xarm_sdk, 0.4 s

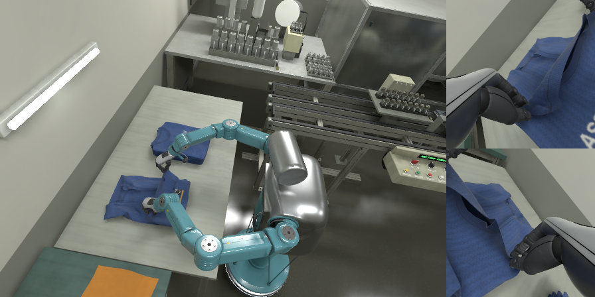R 692 -121 103, 0 0 -100, 92 39 0, 0, tips 15 38 125, 21 51 126, 3 47 124. L 665 134 101, 0 0 -100, -98 20 0, 0, tips 13 -37 126, 21 -51 126, 3 -53 127. Base. Camera 378 682 1219, 1 -69 -73, -98 -15 13
right.set_servo_cartesian([691.8, -120.8, 103.1, 179.9, -0.1, 112.7])
right.set_gripper_position(0)
right.move_thumb(14.7, 38.2, 124.7)
right.move_index(21.5, 50.9, 125.8)
right.move_middle(2.7, 46.9, 124.2)
left.set_servo_cartesian([665.2, 133.6, 100.9, 179.9, -0.2, -101.6])
left.set_gripper_position(0)
left.move_thumb(12.9, -37.0, 125.6)
left.move_index(21.3, -50.6, 125.7)
left.move_middle(3.2, -53.3, 126.8)
base.move(0.0, 0.0, 0.0)

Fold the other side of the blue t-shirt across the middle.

right.set_servo_cartesian([691.5, -121.2, 103.1, 179.8, 0.0, 112.7])
right.set_gripper_position(1)
right.move_thumb(18.8, 68.2, 110.4)
right.move_index(18.8, 30.2, 115.8)
right.move_middle(4.7, 39.8, 120.1)
left.set_servo_cartesian([665.1, 133.6, 101.0, 180.1, -0.1, -101.7])
left.move_thumb(18.5, -72.0, 109.7)
left.move_index(18.3, -30.4, 116.3)
left.move_middle(4.8, -40.4, 120.2)
base.move(5.2, 0.1, 0.0)
